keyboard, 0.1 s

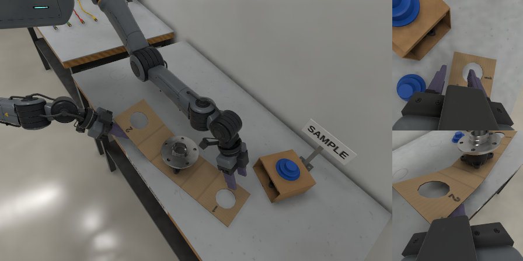R -147 679 494, 83 56 6, 7 0 -100, 0. L 226 652 336, 37 88 -28, -61 1 -79, 52. Base. Camera 710, 11 78 62, 99 -14 0

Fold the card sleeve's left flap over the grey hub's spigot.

-
